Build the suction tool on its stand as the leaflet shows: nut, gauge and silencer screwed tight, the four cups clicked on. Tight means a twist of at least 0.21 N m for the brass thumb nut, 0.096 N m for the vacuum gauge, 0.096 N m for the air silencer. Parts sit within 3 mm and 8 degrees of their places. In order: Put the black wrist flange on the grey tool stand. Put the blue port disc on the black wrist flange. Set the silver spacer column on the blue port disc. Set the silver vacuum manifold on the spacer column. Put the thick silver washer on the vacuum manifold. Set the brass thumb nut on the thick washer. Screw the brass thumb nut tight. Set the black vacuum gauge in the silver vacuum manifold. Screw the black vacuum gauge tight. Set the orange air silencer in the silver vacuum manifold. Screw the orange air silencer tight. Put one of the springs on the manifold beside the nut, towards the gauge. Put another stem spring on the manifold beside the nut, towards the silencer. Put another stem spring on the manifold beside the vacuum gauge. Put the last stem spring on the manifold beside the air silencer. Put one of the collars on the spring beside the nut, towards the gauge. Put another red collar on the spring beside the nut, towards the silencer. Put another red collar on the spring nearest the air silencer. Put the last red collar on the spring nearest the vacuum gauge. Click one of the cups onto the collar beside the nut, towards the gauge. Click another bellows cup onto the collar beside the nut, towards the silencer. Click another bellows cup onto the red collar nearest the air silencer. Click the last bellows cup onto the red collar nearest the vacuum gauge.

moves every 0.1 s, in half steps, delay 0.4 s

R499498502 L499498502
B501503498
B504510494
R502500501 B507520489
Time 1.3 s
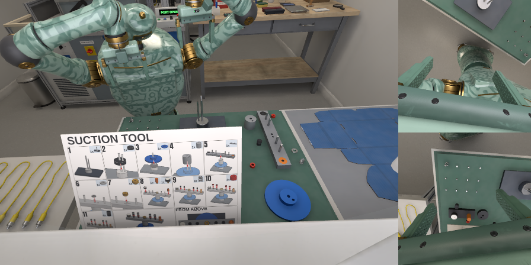C544 R436589412500600500595500531110e368554396 L497573445500600500405500468110e548554480

L504502499 B511530484
B514539479
B517547474
B520553470
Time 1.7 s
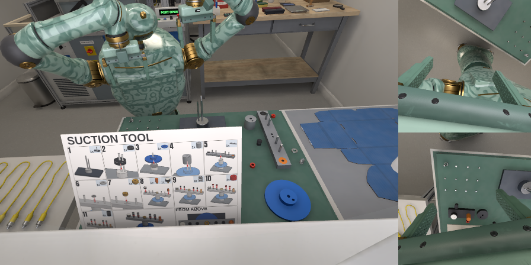C544 R439589412501600500595499530110e371553397 L500572444500600500405500470110e552554478

B522557468
B523560466
B523562465
B523561466
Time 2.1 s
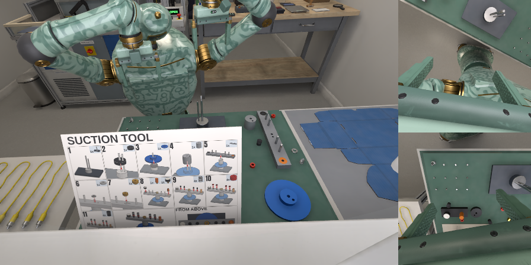C544 R452589410501600500597499522110e383554400 L516573437500600500403500477110e570554467

B522558468
B520554470
B517548473
B515541478
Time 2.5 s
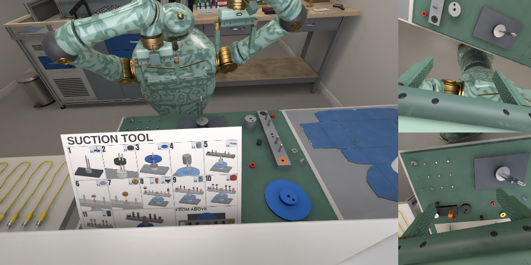C544 R470589405500600500599500512110e399554402 L536573425500600500401500487110e592554450

B512532483
B508522487
B504512493
hold
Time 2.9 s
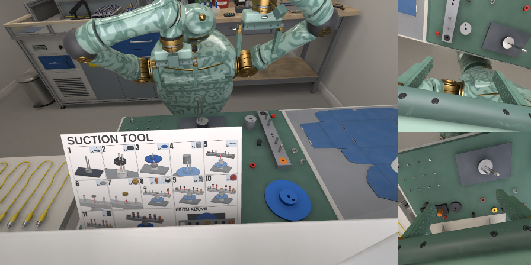C544 R483589400500600500600500504110e413554403 L551573415500600500400500495110e609554435

hold
hold
hold
hold
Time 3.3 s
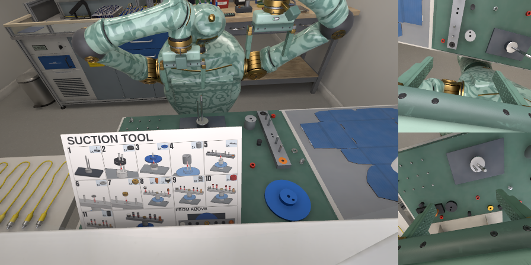C544 R487589398500600500600500502110e417553403 L555573412500600500400500498110e613554430

R499500502 L499500502
Re498496499 Le503498497
R500502500e497490501 L500500500e506494495
Re497486501 L500500500e507492498
Re496486501 Le509490499
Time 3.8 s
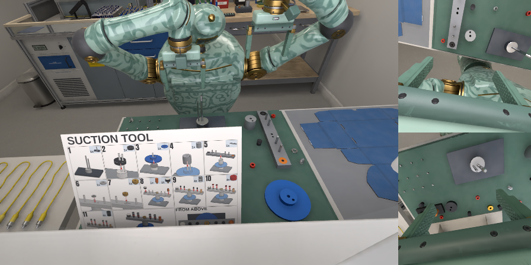C544 R487589398500600500600500502110e417554403 L555573412500600500400500498110e613555430

Re495484503 Le509488499
Re497480503 Le508486500
R499500502e496480505 Le510484503
Re496480505 Le509484505
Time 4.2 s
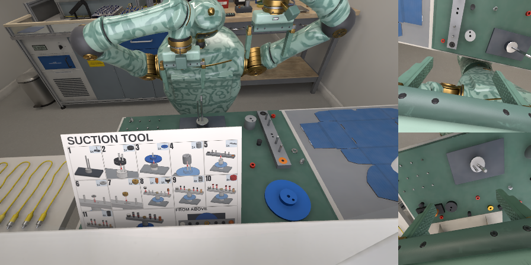C544 R487590398500600500600500502110e416551404 L555573412500600501400500498110e615553430

Re497482503 Le509484505
R499498502e496480505 L500498500e506484506
Re498482506 Le506484506
Re499486504 Le505488506
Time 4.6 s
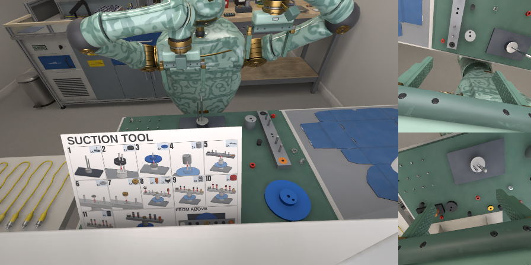C544 R487590398500600500600500502110e415546405 L555573412500600500400500498110e616549430

Re499488504 L499496502e505490506
R499496502e499492502 Le503494503
R499496502
hold
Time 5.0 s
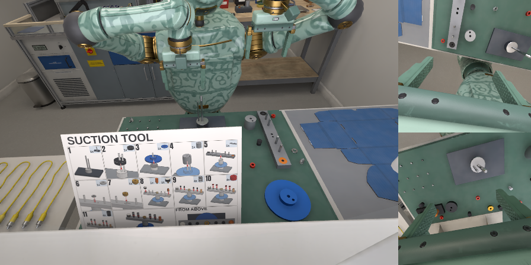C544 R487590398501600500600499502110e415543405 L555573412500600500400500498110e618546431

hold
hold
hold
R497482497500504500500
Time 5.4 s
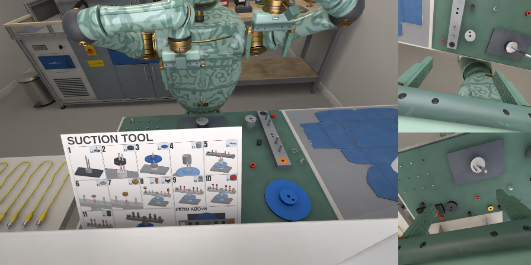C544 R487590398501600500600499502110e415542406 L555573412500600500400500498110e618545432

R492466487502514501500
R481452467506538500500
R469444446509562499500
R458448432512580495500 L500500500
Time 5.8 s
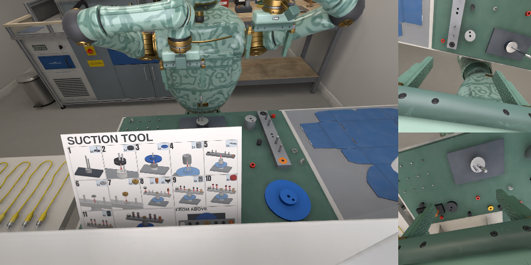C544 R487588398501600500600499501110e415541406 L555573412500600500400500498110e618545432

R458458426513590493490
R460468427511594491500
R464472428509596490489
R463476430506596487500
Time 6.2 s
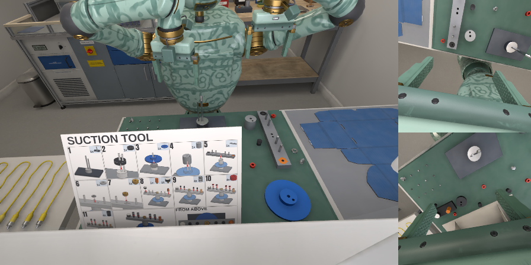C544 R481577387504600507592499460110e412538409 L555573412500600500400500498110e618545432

R465480430504596487490
R466482428500598485500 L499498502
R465482426498598485496
R463484425495596484500
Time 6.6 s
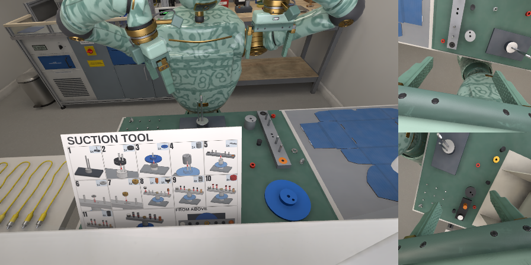C544 R473571371518598508543499410089e409540409 L555573412500600500400500498110e618545432

R461484423492596485500
R460486420490596486500
R457486417487596488500
R450486411484594491500
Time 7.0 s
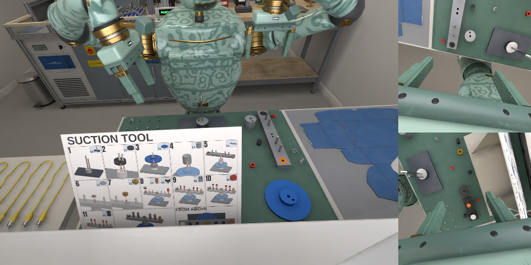C544 R465567355529595491471499404075e404544410 L555573412500600500400500498110e618545432

R445488407483592495500
R443492407482584497500
R446498412484572499500
R460506435489544501500
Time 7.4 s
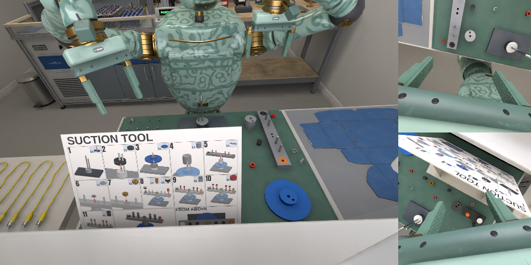C544 R455564337522591465415500447075e404545409 L555573412500600500400500498110e618545432

R477512461496518501500
R489508482497506501500
hold
hold
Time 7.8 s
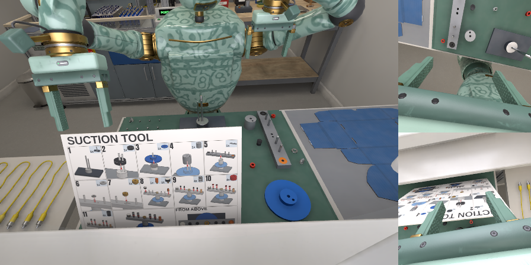C544 R444564319502587451400500496075e412545405 L555573412500600500400500498110e618545432

R501498503
L498498499
L487496496500498500500
L470494489502496501500
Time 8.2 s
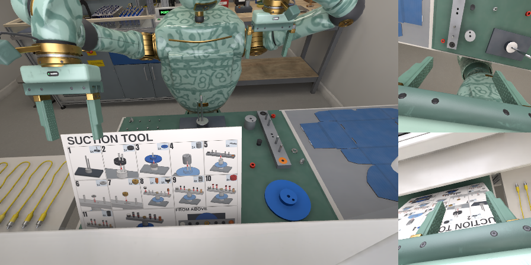C544 R443566316501587450400500499075e413546404 L555573412500600500400500498110e618545432

L445500474506488502500
L422512463508478500500
L409524457512470502500
L405530455513464504497
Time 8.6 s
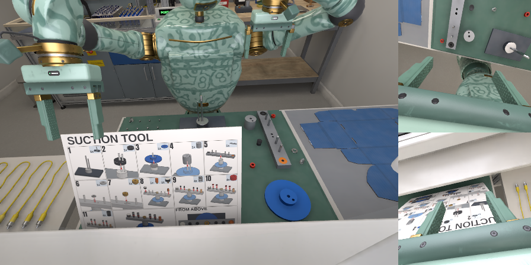C544 R443565316500586450400500499075e413546404 L552572410500600501400500496110e615544429

L404532457515460507500
L404534457515458507492
L404540457516454509500
L405542455515450511491
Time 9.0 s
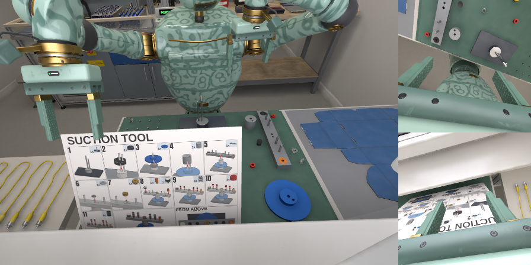C544 R443566316500586450400500498075e413546404 L534576401498600510403500476107e600545414

L407544456515448513500
L407546456514448515494
L407548456514448517500
L407552456511448518500e453578475
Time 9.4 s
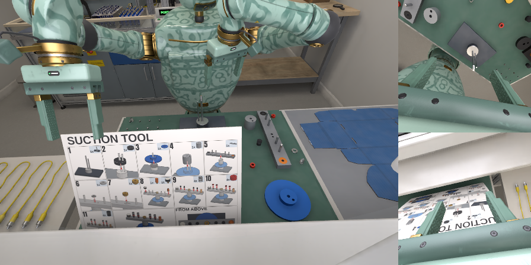C544 R443566316500586450400500498075e413546404 L513585392488597519417501445090e585553402

L409556455509448519500
L413558456509450519500
L417562457507452519500
L421568456505454518500
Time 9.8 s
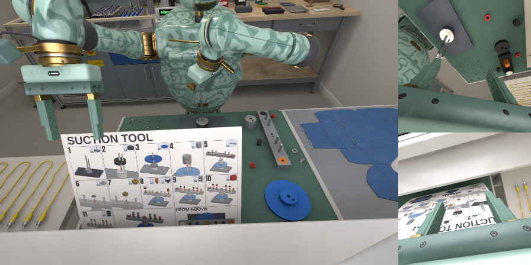C544 R443566316500586450400500498075e413546404 L493595382470593521443501418084e573567396

L427574458502456520500
L434580463501460517500
L447586469500468515500
L462586475499474510500e483574514
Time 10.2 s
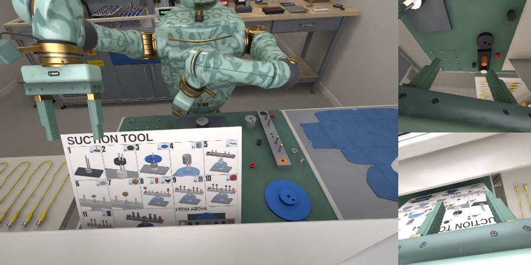C544 R443566316501586450400500498075e413546404 L475609372452587513475501403084e564582394

L479568487498484508500
L492546493497492503500
L499522497
L500506500
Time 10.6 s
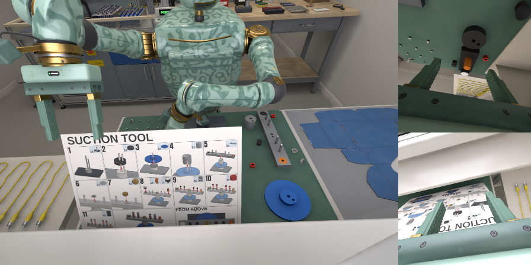C544 R443566316501586450400500498075e413546404 L464627366442582501499501400084e558598396

hold
hold
hold
hold
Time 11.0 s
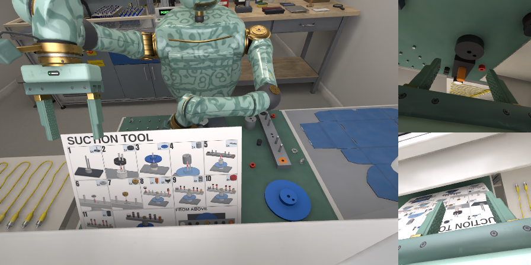C544 R443565316501586450400500498075e413546404 L463634365441581498502500400084e558602397

L501498503
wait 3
L501510498500500500491
L501524496500500500488
L501536498
L500542500
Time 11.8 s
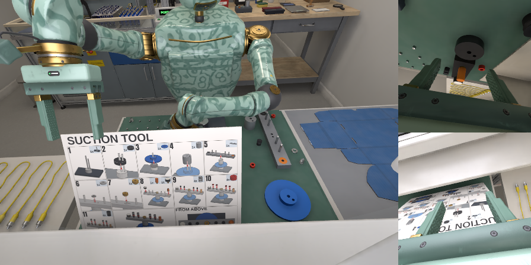C544 R443566316501586450400500498075e413546404 L463634365441581498502499400084e558602397

L500534500
L500522500
L500510500
L501502503502500501500
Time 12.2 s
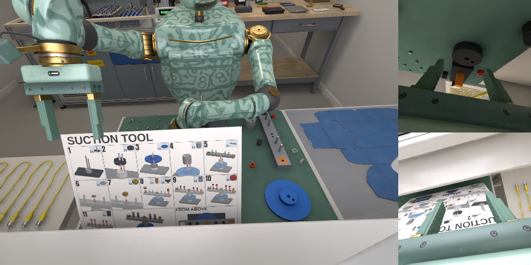C544 R443566316501586450400500498075e413546404 L463640364441581498502500400072e558606398

hold
L499498502500500500460
L500500500498500499460
L500498500500500500460
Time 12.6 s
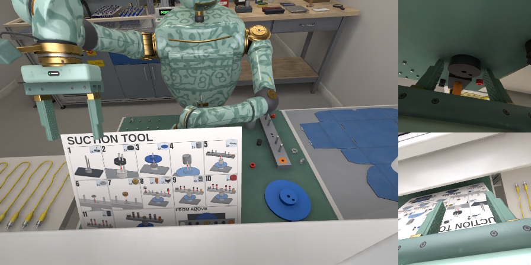C544 R443566316501586450400500498075e413546404 L463644364441581498502500400072e558608399

L500498500500500500490
L499498502500500500490
L499498502500500500490
hold
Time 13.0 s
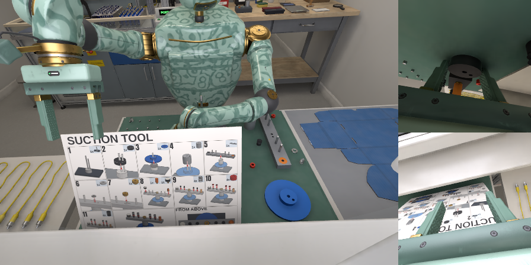C544 R443565316501586450400500498075e413546404 L463644364441581499502500400055e558608399

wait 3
L501484503
L501466504500504500500
L504440508500516500500
L509420511500526500500
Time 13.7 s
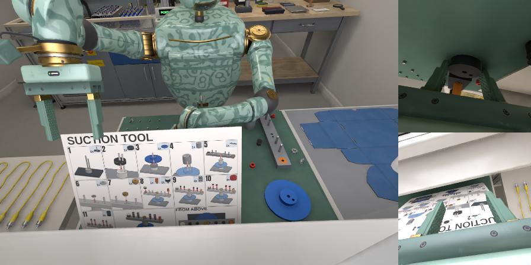C544 R443566316501586450400500498075e413546404 L463644364441581499502500400055e558607399

L519408519500536500500
L527404527500544500500
L535406536499552502500
L543412543499556502500
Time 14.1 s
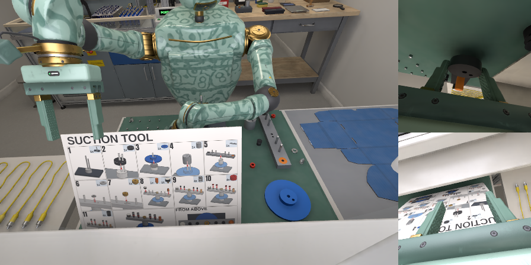C544 R443566316501586450400500498075e413546404 L463635365441581503495500400055e558600396

L554418548500556500500e514444496
L560426555501556498500
L567438559500554500500
L575450561500550500500
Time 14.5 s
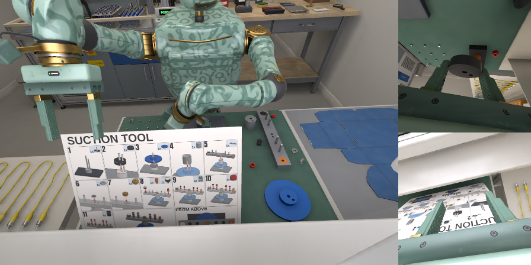C544 R443566316501586450400500498075e413546404 L470615371445581522462500408055e560586394

L577466562501542498500
L572480558501534498500
L552498541503522499500
L530512524503510499500
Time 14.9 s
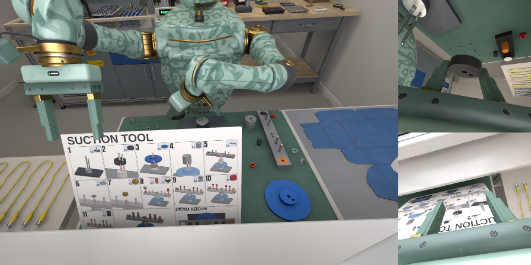C544 R443566316501586450400500498075e413546404 L483601382458581541429499429055e567577394

L513512511
hold
hold
hold
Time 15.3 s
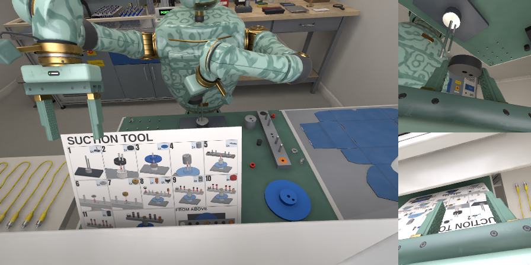C544 R443565316501586450400500498075e413546404 L496598393468581549416500446055e575576395

L503500516
L507500530
L510502543
L512504550
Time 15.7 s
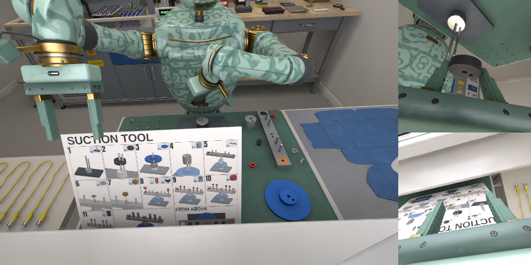C544 R443565316501586450400500498075e413546404 L497599393468581550416500446055e576576395

L512508548
L509510538
L505512523
L501512509
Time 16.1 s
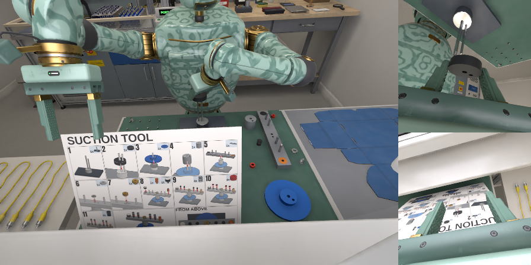C544 R443565316501586450400500498075e413546404 L499600402468581549416500446055e580579396

L499510502
L500510500
hold
hold
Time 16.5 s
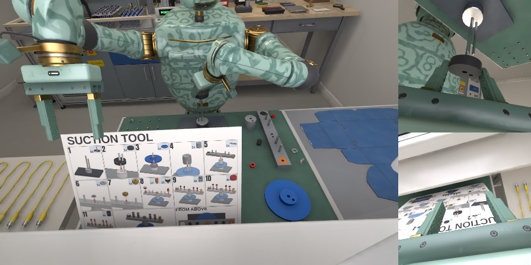C544 R443566316501586450400500498075e413546404 L500603407468581550416500446055e582582397

hold
L499510502
L499522502
L500524500
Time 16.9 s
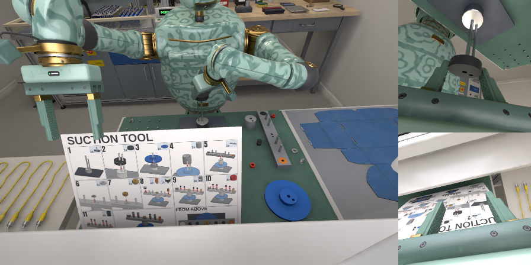C544 R443566316501586450400500498075e413546404 L500604407468581550416500446055e582583397

L500520500
L500524500e499520502
L500530500
L500542500
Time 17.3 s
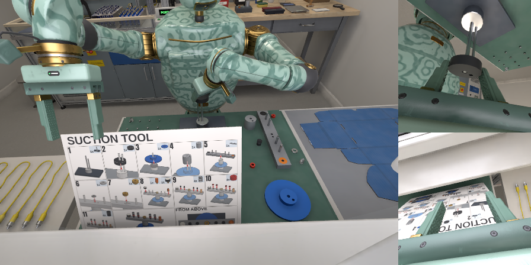C544 R443566316501586450400500498075e413546404 L500608407468581550416500446055e583585397

L500552500
L500558500
L500558500
L500556500
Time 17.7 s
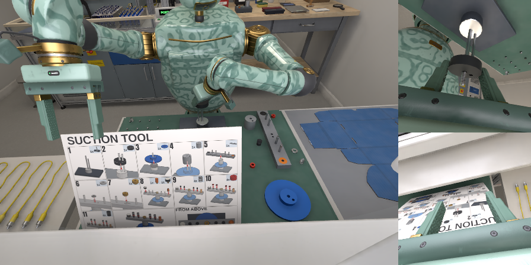C544 R443565316501586450400500498075e413546404 L500615407468581550416500446055e583590398

L500552500
L500538500
L500524500
L500510500
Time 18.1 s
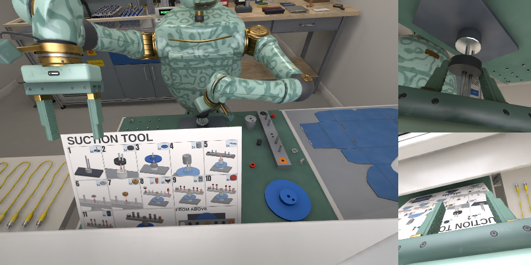C544 R443565316501586450400500498075e413546404 L500628407468581550416500446055e584597399

hold
hold
L500502500498500499513
hold
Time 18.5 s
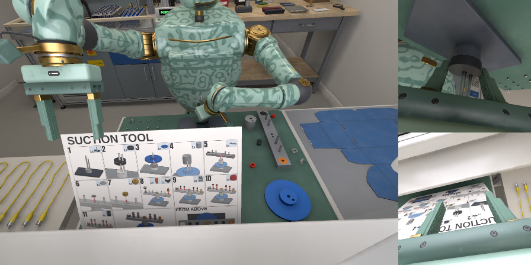C544 R443565316501586450400500498075e413546404 L500634407469581550416501446055e585600400

hold
hold
hold
hold
L507488492
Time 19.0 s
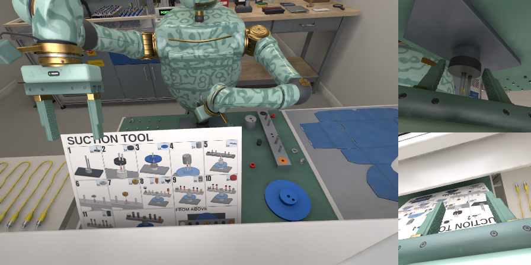C544 R443566316501586450400500498075e413546404 L500634407469581550416500446068e585600400

L515478479
L526464464
L535454450500498500500
L542454440500488500500
L549462431500476500500
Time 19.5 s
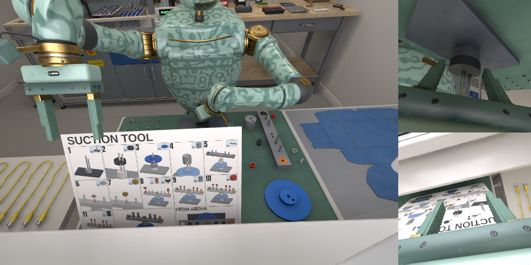C544 R443565316501586450400500498075e413546404 L501632405469581550416500446068e585598400

L555474425500460500500
L559486418498448499503
L563496413499438497500
L564500411499430497500
